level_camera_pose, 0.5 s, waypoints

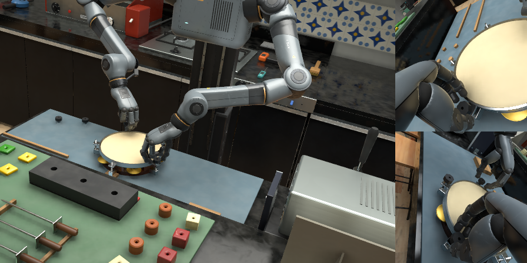R -153 735 1337, 1 100 2, 56 1 -83, 18, tips 16 29 123, 25 63 124, 6 64 124, -13 42 57. L -33 737 1139, 2 100 1, 95 -2 31, 30, tips 17 -23 124, 26 -70 124, 6 -70 125, -13 -40 66. Base. Camera 815, 7 48 88, 99 -14 0
R462684584501600502556501417018t500500500i500500500m500500500r500500500 L492684535502600501595498531030t500500500i500500500m500500500r500500500 B500500500

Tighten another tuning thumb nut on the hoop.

R462683583501600500461500408003t501502499i500499500m500499500 L492684534500600499526500597020t500494500i499506500m500505500
